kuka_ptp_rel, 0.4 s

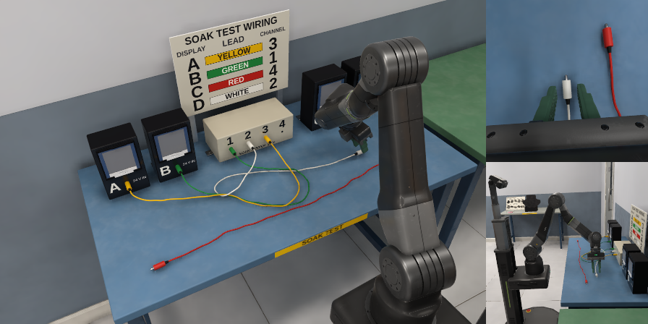R joints 12 37 94 -32 49 100, 517 -248 36, -1 -41 -91, -100 2 0, 30. Torso joints 380. Base. Camera -248 545 881, 69 -33 -65, -47 -88 -5

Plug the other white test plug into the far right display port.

PTP_REL {A1 0.23, A2 1.80, A3 0.85, A4 -1.28, A5 -2.23, A6 1.86}
